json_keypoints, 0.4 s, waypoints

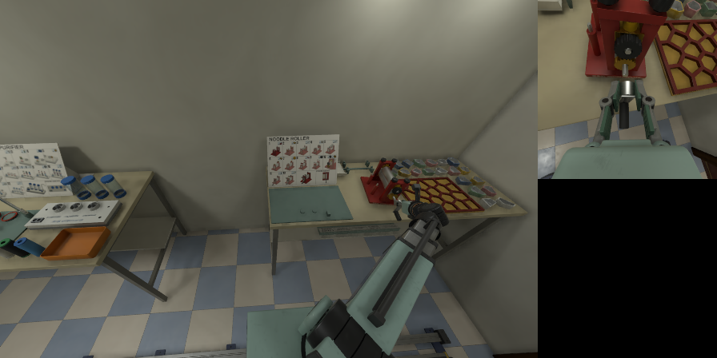R 548 -515 96, 74 -24 -63, -18 -97 16, 23. Base. Camera 37 165 791, 72 -5 -69, -6 -100 0
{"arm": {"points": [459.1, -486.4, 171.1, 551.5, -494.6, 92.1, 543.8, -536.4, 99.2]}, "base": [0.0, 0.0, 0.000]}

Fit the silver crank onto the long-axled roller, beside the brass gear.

{"arm": {"points": [464.8, -487.5, 158.7, 555.5, -501.4, 80.0, 550.5, -530.2, 84.9]}}
